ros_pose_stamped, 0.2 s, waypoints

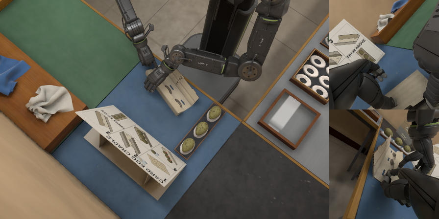R 396 -101 7, 1 3 -100, 36 93 3, 0, tips 28 66 79, 24 92 101, 5 34 54, -8 32 49, -18 31 46. L 477 -16 38, 16 -4 -99, -96 24 -17, 46, tips 12 -7 104, 18 -66 105, 3 -66 106, -11 -66 102, -23 -68 92. Base. Camera 890 391 1419, -24 -20 -95, -64 77 1
right_pose: {position: {x: 0.3965, y: -0.1015, z: 0.0073}, orientation: {x: 0.182, y: 0.983, z: 0.014, w: 0.001}}
right_gripper: {position: 0.0000}
right_thumb: {thumb_x: 0.0276, thumb_y: 0.0657, thumb_z: 0.0794}
right_index: {index_x: 0.0241, index_y: 0.0922, index_z: 0.1014}
right_middle: {middle_x: 0.0047, middle_y: 0.0336, middle_z: 0.0538}
right_ring: {ring_x: -0.0082, ring_y: 0.0319, ring_z: 0.0490}
right_little: {little_x: -0.0183, little_y: 0.0314, little_z: 0.0456}
left_pose: {position: {x: 0.4767, y: -0.0157, z: 0.0377}, orientation: {x: -0.614, y: 0.785, z: -0.066, w: 0.052}}
left_gripper: {position: 0.0459}
left_thumb: {thumb_x: 0.0125, thumb_y: -0.0074, thumb_z: 0.1045}
left_index: {index_x: 0.0175, index_y: -0.0658, index_z: 0.1053}
left_middle: {middle_x: 0.0034, middle_y: -0.0661, middle_z: 0.1056}
left_ring: {ring_x: -0.0106, ring_y: -0.0663, ring_z: 0.1020}
left_little: {little_x: -0.0230, little_y: -0.0676, little_z: 0.0918}
base: {forward: 0.0000, left: 0.0000, turn_left: 0.000}

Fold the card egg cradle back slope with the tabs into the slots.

right_pose: {position: {x: 0.3947, y: -0.1030, z: 0.0014}, orientation: {x: 0.178, y: 0.984, z: 0.003, w: -0.001}}
right_thumb: {thumb_x: 0.0280, thumb_y: 0.0661, thumb_z: 0.0797}
right_index: {index_x: 0.0241, index_y: 0.0822, index_z: 0.1043}
right_middle: {middle_x: 0.0049, middle_y: 0.0329, middle_z: 0.0542}
right_ring: {ring_x: -0.0083, ring_y: 0.0313, ring_z: 0.0489}
right_little: {little_x: -0.0183, little_y: 0.0316, little_z: 0.0452}
left_pose: {position: {x: 0.4767, y: -0.0157, z: 0.0337}, orientation: {x: -0.610, y: 0.788, z: -0.067, w: 0.052}}
left_gripper: {position: 0.0309}
left_thumb: {thumb_x: 0.0124, thumb_y: -0.0123, thumb_z: 0.1045}
left_index: {index_x: 0.0176, index_y: -0.0657, index_z: 0.1055}
left_middle: {middle_x: 0.0033, middle_y: -0.0662, middle_z: 0.1055}
left_ring: {ring_x: -0.0106, ring_y: -0.0664, ring_z: 0.1020}
left_little: {little_x: -0.0230, little_y: -0.0675, little_z: 0.0919}
base: {forward: 0.0002, left: -0.0001, turn_left: 0.000}
